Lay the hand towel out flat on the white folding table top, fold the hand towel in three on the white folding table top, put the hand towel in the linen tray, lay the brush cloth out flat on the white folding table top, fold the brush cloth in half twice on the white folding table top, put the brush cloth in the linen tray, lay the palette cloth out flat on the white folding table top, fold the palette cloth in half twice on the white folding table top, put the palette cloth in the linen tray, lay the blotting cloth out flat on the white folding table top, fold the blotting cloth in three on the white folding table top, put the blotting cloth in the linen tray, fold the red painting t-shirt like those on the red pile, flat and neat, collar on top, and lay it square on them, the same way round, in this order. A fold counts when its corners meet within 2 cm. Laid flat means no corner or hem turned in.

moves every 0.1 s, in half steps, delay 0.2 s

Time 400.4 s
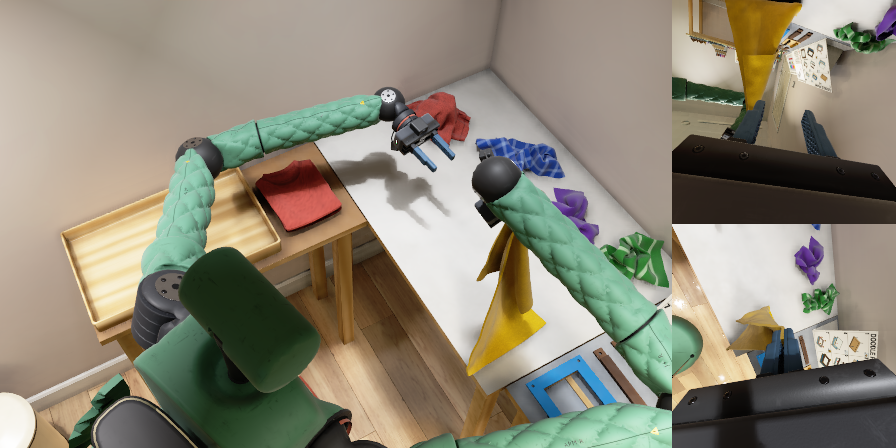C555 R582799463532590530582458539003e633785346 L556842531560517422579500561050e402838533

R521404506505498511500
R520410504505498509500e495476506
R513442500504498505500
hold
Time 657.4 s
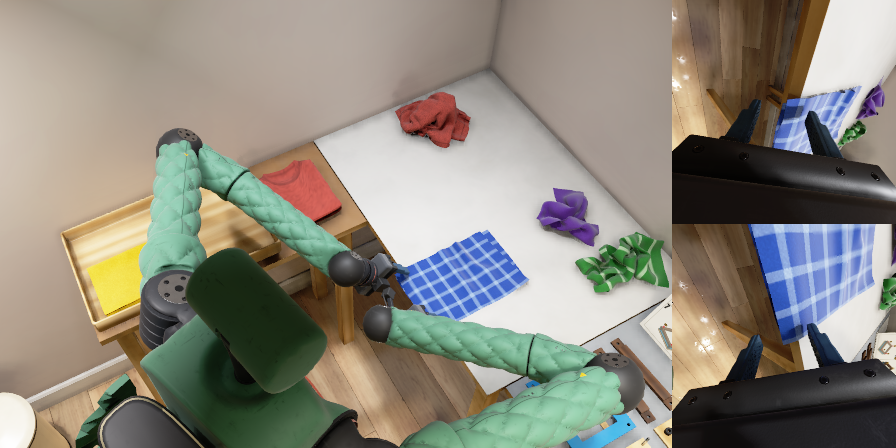C555 R547908452559575531566433534061e621830380 L528908487561574529567433533060e393830535

R524494511 L526494509
R515490508500500500494 L519490507500500500495
R507484502 L507484502
R501482498500500500481 L499480498500500500481
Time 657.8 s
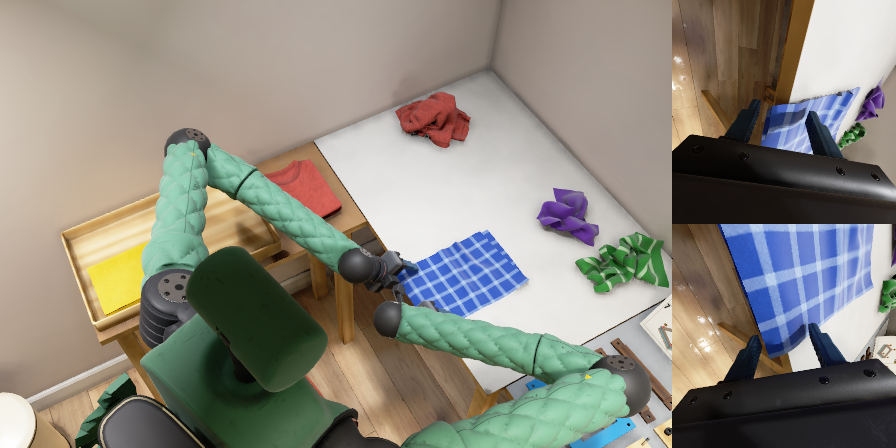C555 R553909455559574530566433534064e623828378 L534909491561574529567433532063e397831535

R496482495 L494480495
R494482493500500500486 L494480493500500500486
R492482494e501490504 L494482495e501488504
R494484493 L494482495
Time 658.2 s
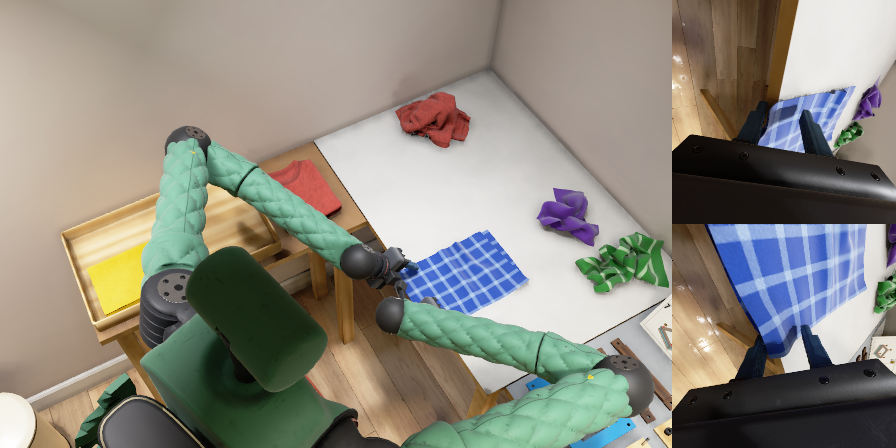C555 R554906456559575530566433534045e623826377 L534905491561574529567433532044e397829535

R496490495
R499494496 L499494496
hold
hold
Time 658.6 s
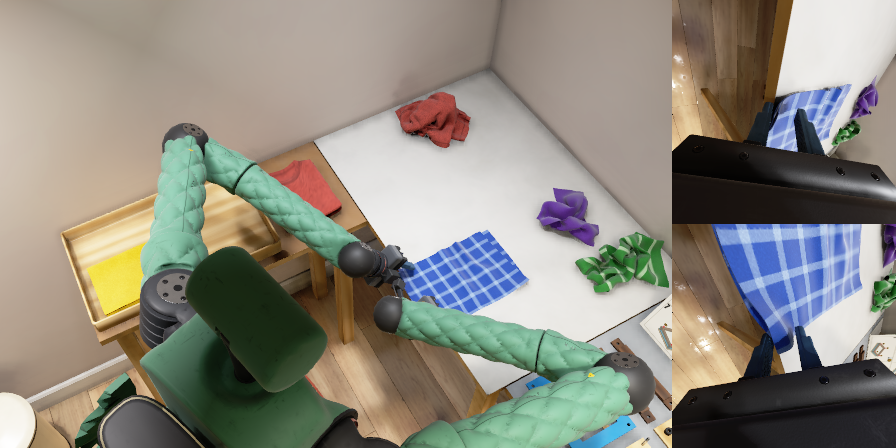C555 R553903455559575530566433535031e623825378 L533903490561574529567433533030e396827536

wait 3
L501498498
R499496496
hold
R499498498
R499498498
hold
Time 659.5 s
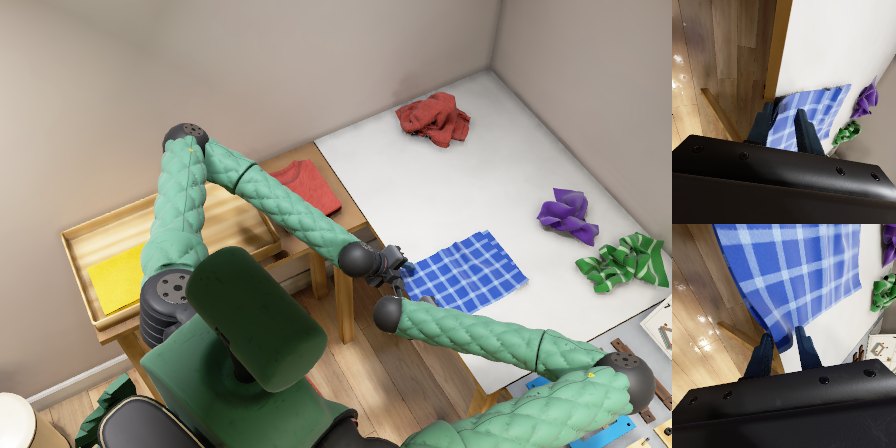C555 R552903455559575530566433534031e623825378 L533903490561574529567433533030e396827536

hold
R497498497502500499494 L499498496502500499494
R494500495502500499488 L496500495502500499488
R494500493 L494502493500500500500
R494498493500500500493 L494502495500500500494
R492496494 L496502495
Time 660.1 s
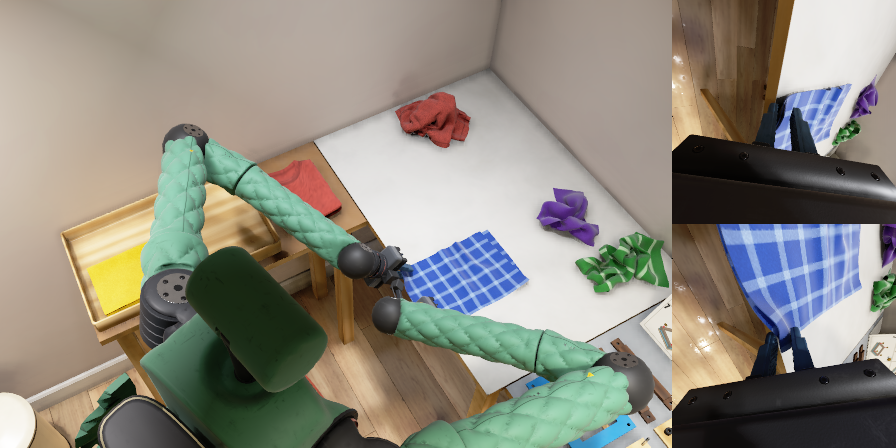C555 R552903454560574531566433534019e623825378 L533903490561574529566433532018e396828536

R492496494500500500492 L496502495500500500496
R492498494 L494502495
R492498494501500502493 L494502495500500500495
R494498493501500502493 L496502495
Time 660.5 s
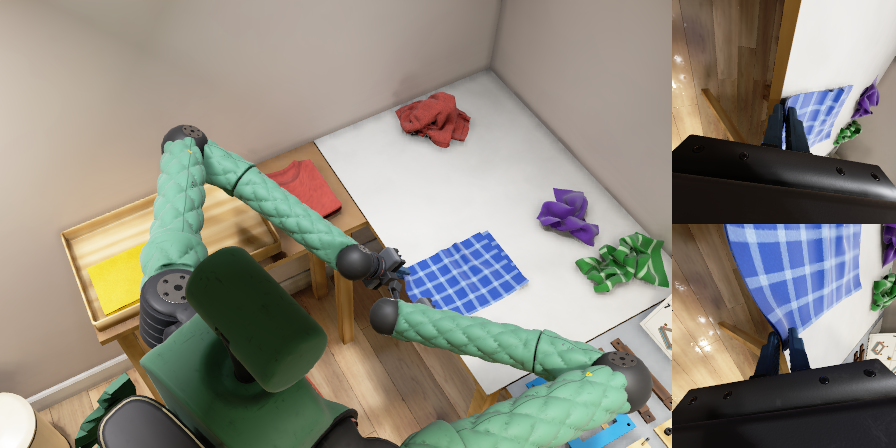C555 R550903454560574531566433534014e623826379 L532904490561574529566433532006e396828535

R494500495500500500500 L494504495
R497500497
hold
L499504498
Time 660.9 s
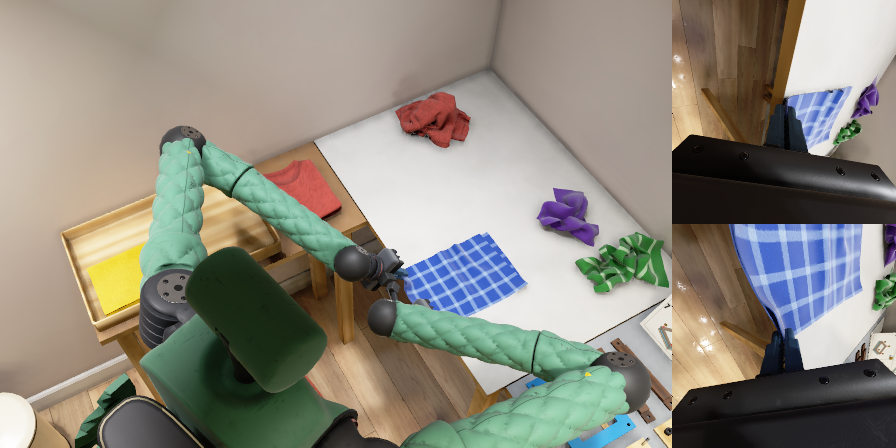C555 R549903453559575531566433534004e622827379 L531904489561573529566432532003e395829535

hold
hold
R506476498499500502500 L500476500499498504500
R513456500498500507500e516466483 L504450505497494509500e521464513
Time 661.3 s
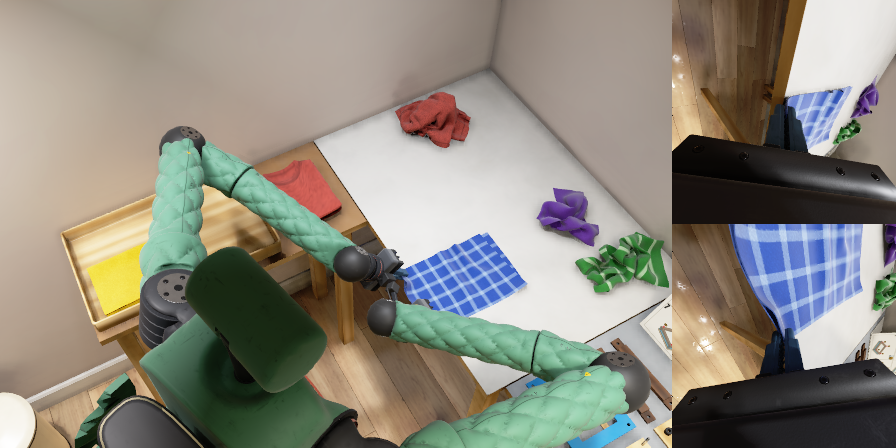C555 R549903453559575531566433534004e622827379 L531904489562573529566432532003e394829535

R519444501497500509500 L512436507495494512500
R521442502493500512500 L518434505493496512500
R523440506491500513500 L521436506494498514500
R524440510493500512500 L522440510494500514500e535448512
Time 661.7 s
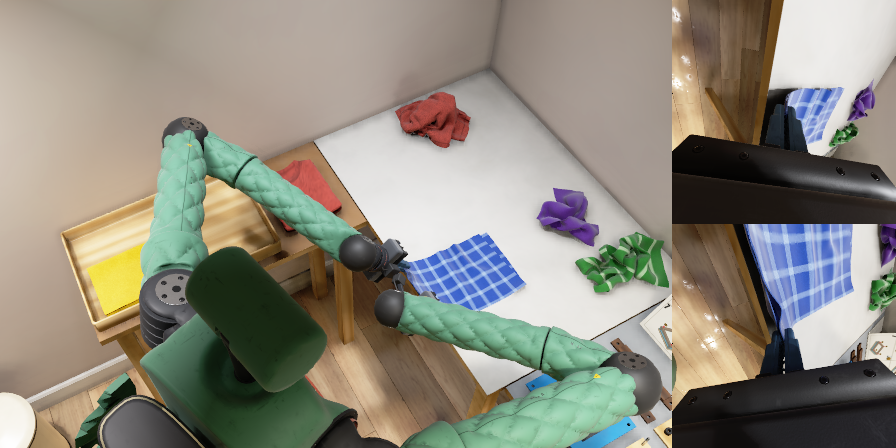C555 R552895453555578529569438536004e625821376 L533895491556578529569437536003e397823537

R522442512494500514500 L522438510494500514500
R522444512494500514500e516462470 L522440510492500515500
R524442511492500515500 L524440510492500515500
R529440514492500515500 L526442511492500515500
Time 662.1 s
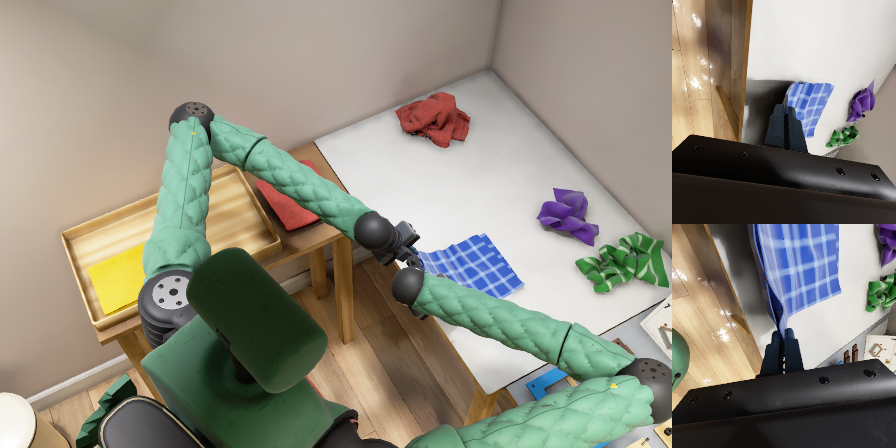C555 R557883456547585524575447539004e629814369 L537883493548584525575446539003e403813539

R529446514492500515500 L529446512494500514500
R532444515494500514500 L533444513492500515500
R534446515494500514500 L534448517492500515500
R536446514492500515500 L535448519492500515500
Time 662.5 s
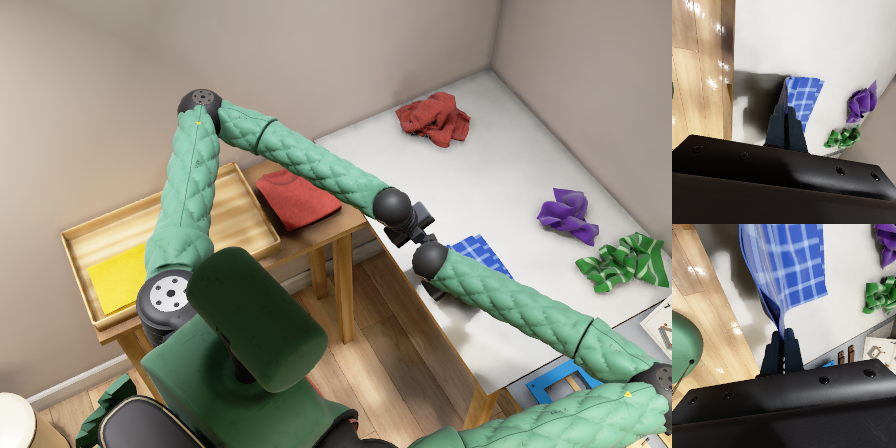C555 R563871460537591519581458542004e632806363 L543871496538590520580457542003e410804540

R536446514492500515500e505474482 L534446517494500514500
R534448515494500514500 L534446515494500514500
R532448515494500514500 L534448515494500514500
R533452513492500515500 L536450516492500515500
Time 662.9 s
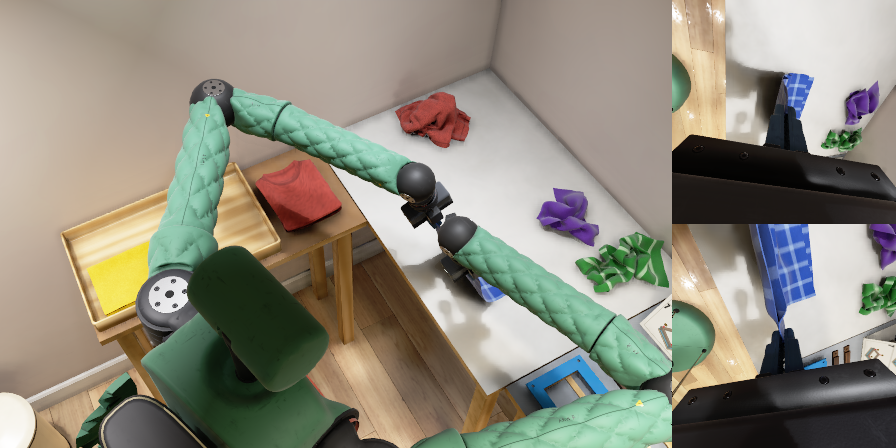C555 R570860463527595514584469544004e633800358 L551860500528595515584468544003e418796540

R536450514491500513500 L539448518492500515500
R539448518493500512500 L539446520494500514500
R537448518493500512500 L537448518494500514500
R536448516494500514500 L534450517494500514500
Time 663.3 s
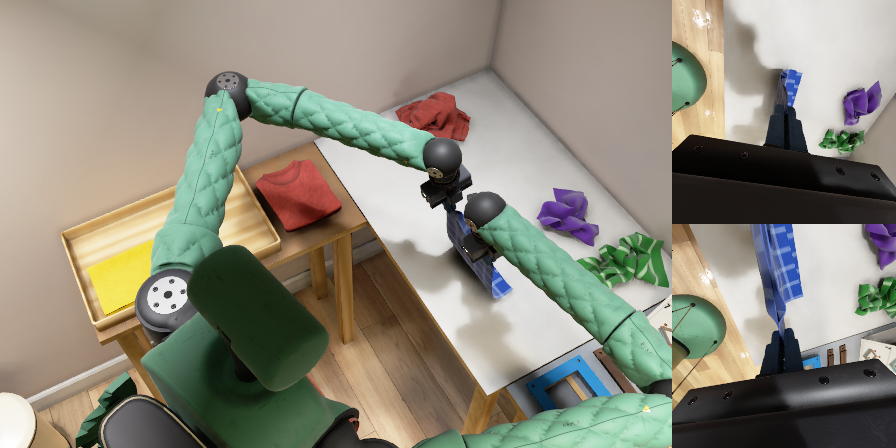C555 R578850467517598509587481545004e634796355 L559850504518598509587480546003e428790540

R534450517494500514500 L534448517493500512500e559476487
R534450517493500512500e496486514 L534446517493500512500
R532448517493500512500 L534446517494500514500
R530446518493500512500 L530446516495500512500
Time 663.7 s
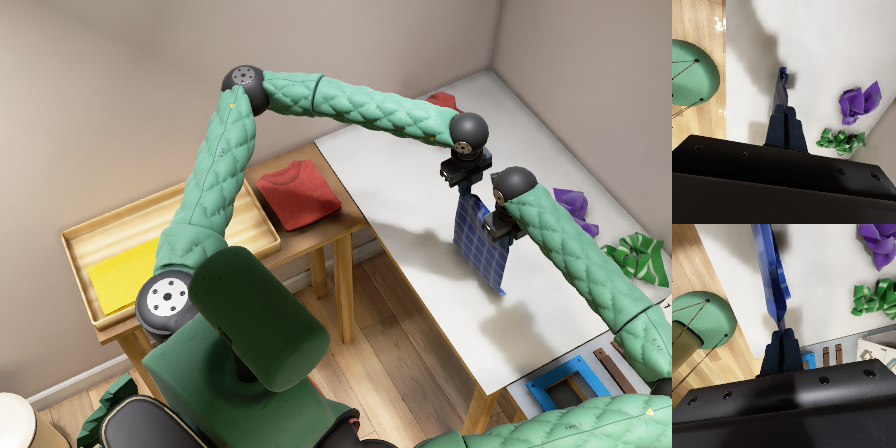C555 R586840471507600504588492546004e634793354 L567840508508600504588491546003e438784538

R516468510 L517470507496500507500
L505484503
R498496499
R498498499
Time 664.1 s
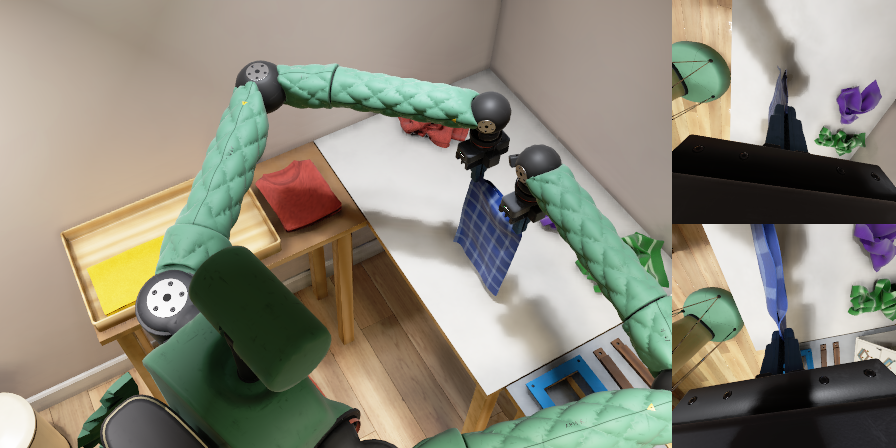C555 R591832474500600500589500546004e634789355 L572832511500600500589500546003e447779535

hold
hold
R498498501 L498498499
R496498501 L496498499
